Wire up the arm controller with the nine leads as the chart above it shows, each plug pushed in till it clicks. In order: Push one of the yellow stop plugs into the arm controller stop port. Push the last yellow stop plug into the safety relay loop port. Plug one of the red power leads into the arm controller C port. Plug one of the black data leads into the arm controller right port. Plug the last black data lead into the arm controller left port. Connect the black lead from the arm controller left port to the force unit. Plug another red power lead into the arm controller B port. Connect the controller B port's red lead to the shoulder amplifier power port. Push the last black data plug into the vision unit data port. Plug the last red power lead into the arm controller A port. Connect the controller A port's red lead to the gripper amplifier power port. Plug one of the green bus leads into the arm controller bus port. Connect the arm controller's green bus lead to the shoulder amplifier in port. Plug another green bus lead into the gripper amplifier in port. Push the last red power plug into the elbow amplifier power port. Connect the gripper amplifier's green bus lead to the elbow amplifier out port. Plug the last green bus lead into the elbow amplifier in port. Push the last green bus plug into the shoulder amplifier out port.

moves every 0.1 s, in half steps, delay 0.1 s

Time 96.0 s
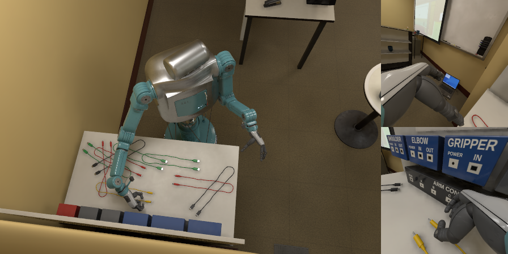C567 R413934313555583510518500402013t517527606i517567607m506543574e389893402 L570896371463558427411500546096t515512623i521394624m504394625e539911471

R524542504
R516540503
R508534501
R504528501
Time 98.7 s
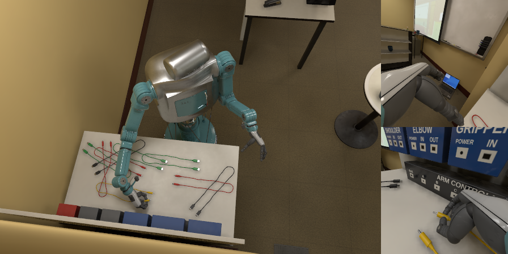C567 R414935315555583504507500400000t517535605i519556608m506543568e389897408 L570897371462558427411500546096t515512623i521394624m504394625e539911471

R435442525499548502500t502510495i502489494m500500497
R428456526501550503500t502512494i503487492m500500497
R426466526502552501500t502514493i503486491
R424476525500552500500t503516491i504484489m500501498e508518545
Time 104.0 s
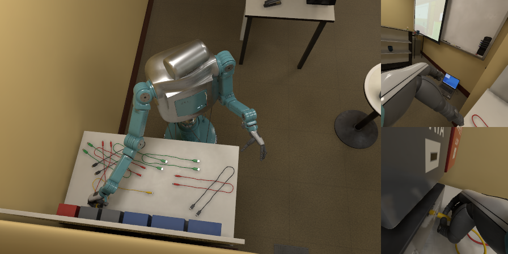C567 R340938305492586450401500517000t516536606i519556609m506545563e401890391 L570896371462558427411500546096t515512623i521394624m504394625e539911471

R503494480
R504494480
R506494481
R506494483
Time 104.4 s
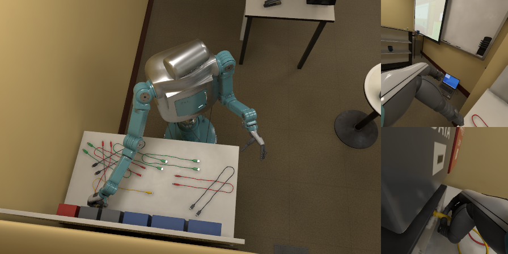C567 R340937304491586450401500517000t515536606i518557609m506545563e401888389 L569896371462558427411500546096t515512623i521394624m504394625e539911471

R502498488
R499502496
R499502497
R500502500
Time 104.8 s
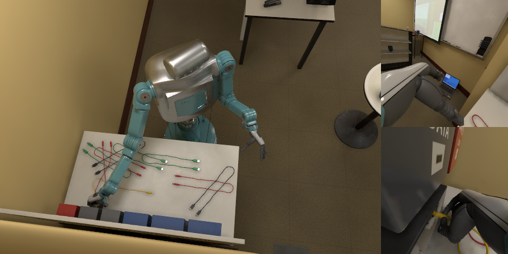C567 R340938304492586449401500517000t516536606i519557609m506545563e401889390 L570896371463558427411500546096t515512623i521394624m504394625e539911471

R502502501
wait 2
Rt503514492i503485490
Rt501505497i501494497
R501500498t500499500i500501500
Rt500498500
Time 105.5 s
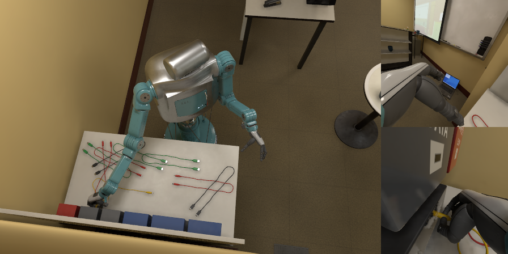C567 R340938304492586449401500516000t516536606i519557609m506545563e401890390 L570896371463558427411500546096t515512623i521394624m504394625e539911471

Rt500498501i500502500
Rt500497502i500502500
Rt500494500i499507499m500499502
Rt500491500i498510499m500499505
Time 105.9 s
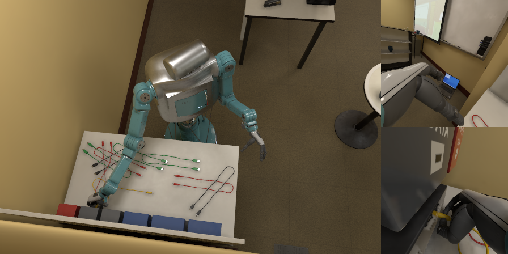C567 R340938304492586449401500516005t516532607i518560609m506545563e401890390 L570897371463558427411500546096t515512623i521394624m504394625e539911471

Rt501494499i499508499m500499506
Rt501498500i500503500m500500506
Rm500500506
Ri500499500m500500505
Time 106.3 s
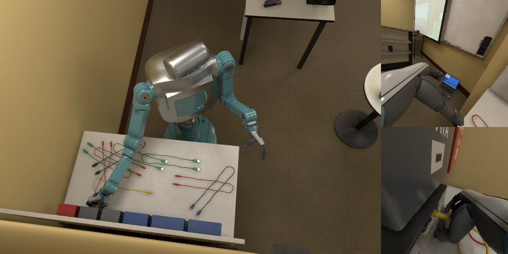C567 R340938304492586449401500516014t517527606i518567608m506544570e401890390 L570896371463558427411500546096t515512623i521394624m504394625e539911471

hold
Rm500500502
R499498502
R503490524
R508482551500498500500
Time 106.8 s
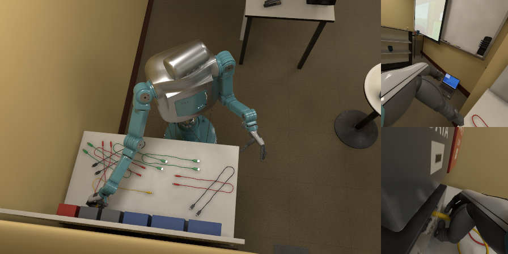C567 R340937305492586449401500516013t517527606i517567608m506544574e402892392 L570897371463558427411500546096t515512623i521394624m504394625e539911471

R514470570498482499500e505566586
R519462576496464501500
R532464570496450501500
R547472560496446499500
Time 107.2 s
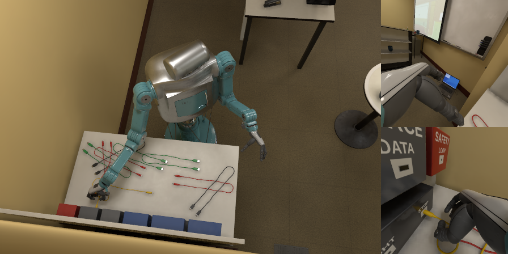C567 R344930319500585447400500499013t517527606i517567608m506544574e401904413 L570896371462558427411500546096t515512623i521394624m504394625e539911471

R559482549496444499500
R566490543494444498500
R573496535495444496500
R580500527497444497500e468496570
